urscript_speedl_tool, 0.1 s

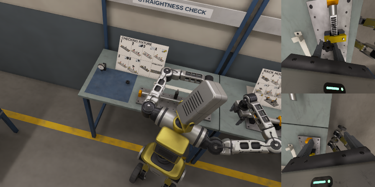R 735 1148 729, 0 100 0, 10 0 -100, 100. L 546 1224 927, 0 100 0, -56 0 -83, 32. Base. Camera 1348, 6 79 61, 100 -8 0

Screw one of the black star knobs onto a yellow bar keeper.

speedl(in_tool([0.000, 0.000, 0.000, 0.00, 0.00, 0.00]), a=5) # right
rq_move(24) # right
speedl(in_tool([0.007, -0.012, 0.012, 0.00, 0.00, -0.26]), a=5) # left
rq_move(203) # left
set_base([0.000, 0.000, 0.00])
